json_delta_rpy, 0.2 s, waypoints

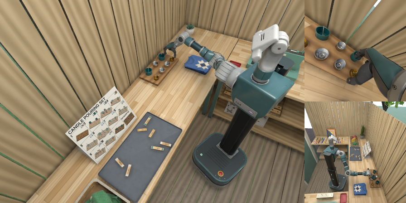R -65 -770 129, 0 1 -100, 32 -95 -1, 78, tips 15 2 124, 23 94 125, 6 95 125, -10 41 65, -22 39 59. Base. Camera 808 206 1187, -33 -51 -79, -79 61 -6

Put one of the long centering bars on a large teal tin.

{"arm": {"position": {"x": 48.6, "y": 31.4, "z": -4.5}, "rotation": {"roll": 0.0, "pitch": 0.0, "yaw": 0.5}, "grip": 0.59, "thumb": {"thumb_x": 0.0, "thumb_y": 12.0, "thumb_z": 0.0}, "index": {"index_x": 0.0, "index_y": -12.0, "index_z": 0.0}, "middle": {"middle_x": 0.0, "middle_y": -12.0, "middle_z": 0.0}, "ring": {"ring_x": -0.1, "ring_y": 0.1, "ring_z": -0.3}, "little": {"little_x": 0.2, "little_y": 0.0, "little_z": -0.4}}}
